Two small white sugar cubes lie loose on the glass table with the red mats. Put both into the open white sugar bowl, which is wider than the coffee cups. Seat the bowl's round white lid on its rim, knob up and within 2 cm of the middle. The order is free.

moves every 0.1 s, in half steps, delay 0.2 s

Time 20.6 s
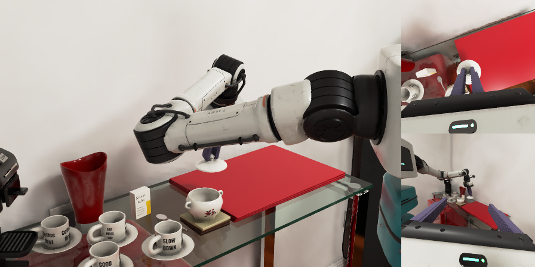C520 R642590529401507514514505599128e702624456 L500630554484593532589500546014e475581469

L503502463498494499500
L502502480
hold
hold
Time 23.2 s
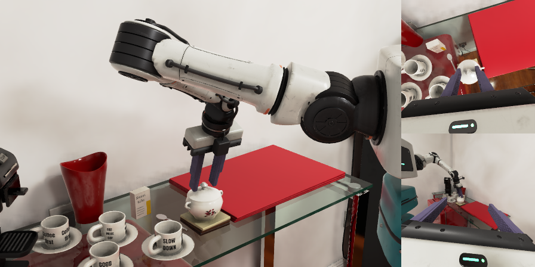C520 R642590529401507514514505599128e702624456 L496636530483594530586500550043e472538452

L520434465
L527436454
L527446452
L524458455
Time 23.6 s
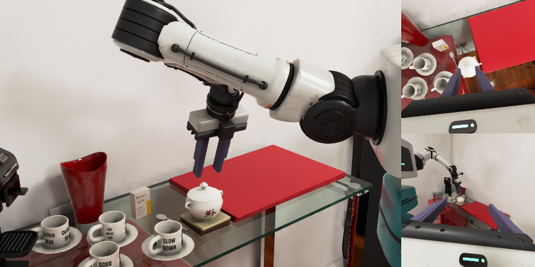C520 R642590529401507514514505599128e702624456 L500621523483594530586500550070e477526444

L520470465
L515478474
L510486482
L504494493
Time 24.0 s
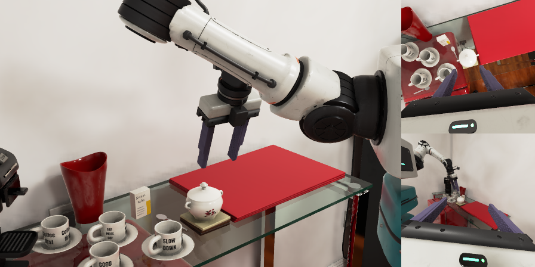C520 R642590529401507514514505599128e702624456 L505614514483594530586500550069e481521435

hold
hold
hold
hold
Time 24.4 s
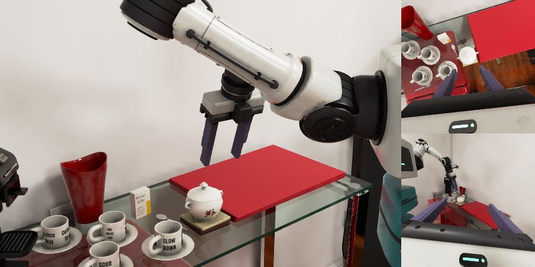C520 R642590529401507514514505599128e702624456 L505613514483594530586500550069e481520434

hold
hold
hold
hold
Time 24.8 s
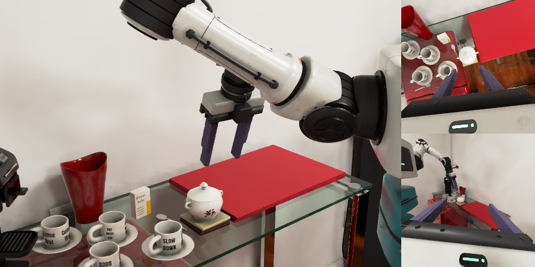C520 R642590529401507514514505599128e702624456 L505613514483594530586500550069e481520434

hold
hold
hold
hold
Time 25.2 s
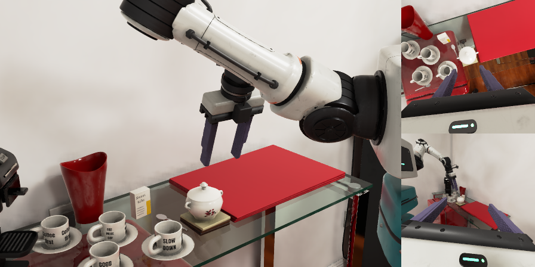C520 R642590529401507514514505599128e702624456 L505613514483594530586500550069e481520434

done
